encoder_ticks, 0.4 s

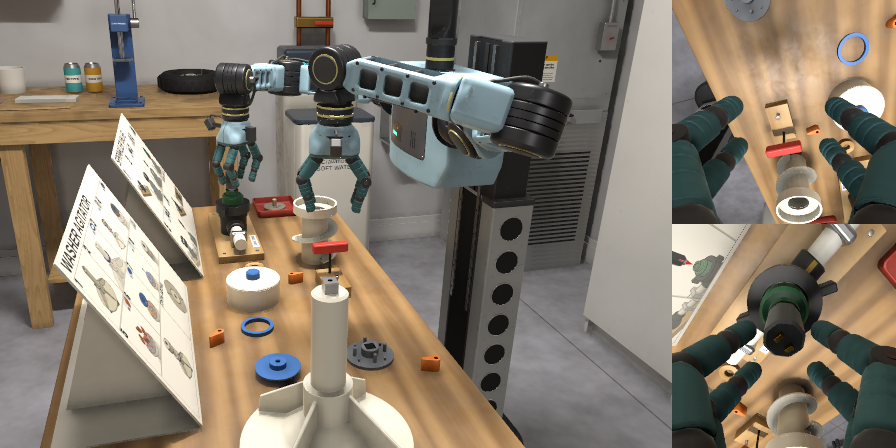R joints 92 32 -84 95 -88 97 22, 482 -103 156, 0 0 -100, -76 -65 0, 39, tips 19 -28 131, 19 27 131, -19 27 131, -19 -27 131. L joints 144 75 -125 123 -69 98 31, 370 300 229, 0 -1 -100, 97 -25 0, 59, tips 19 38 131, 19 -38 131, -19 -38 131, -19 38 131. Torso joints 622. Base. Camera 636 1230 568, -26 -89 -37, -96 27 2
3090,2418,1093,3131,1043,3148,2300,39,19,-28,131,19,27,131,-19,27,131,-19,-27,131,3688,2900,627,3446,1258,3164,2397,59,19,38,131,19,-38,131,-19,-38,131,-19,38,131,622,0,0,2048

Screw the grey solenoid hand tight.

3095,2454,1093,3165,1051,3149,1803,38,19,-27,131,19,27,131,-19,26,131,-19,-26,131,3690,2899,629,3445,1260,3166,2397,60,19,37,131,19,-37,131,-19,-37,131,-19,37,131,621,0,0,2048
